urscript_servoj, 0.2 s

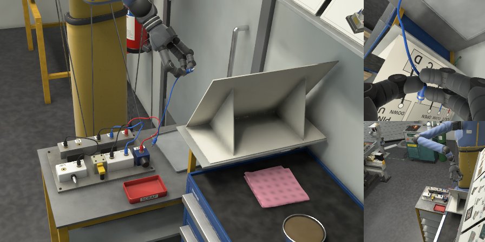R joints 89 56 -93 114 -47 -28 20, 883 -222 356, 67 25 -70, -43 90 -9, 0, tips 0 -12 160, 15 3 157, -15 11 161. Torso joints 906. Base. Camera 1937 -1088 1116, -63 52 -57, 60 80 6
servoj([1.5580, 0.9696, -1.6300, 1.9924, -0.8208, -0.4902, 0.3467])
rq_move(255)
set_thumb([0.000, -0.012, 0.160])
set_index([0.015, 0.003, 0.157])
set_middle([-0.015, 0.011, 0.161])
set_torso([0.906])
set_base([0.000, 0.000, 0.0000])

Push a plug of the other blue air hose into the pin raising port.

servoj([1.4747, 1.0589, -1.5697, 2.0194, -0.6741, -0.5032, 0.5392])
set_thumb([0.000, 0.005, 0.147])
set_index([0.015, -0.006, 0.152])
set_middle([-0.015, -0.007, 0.151])
set_base([0.000, 0.000, 0.0005])
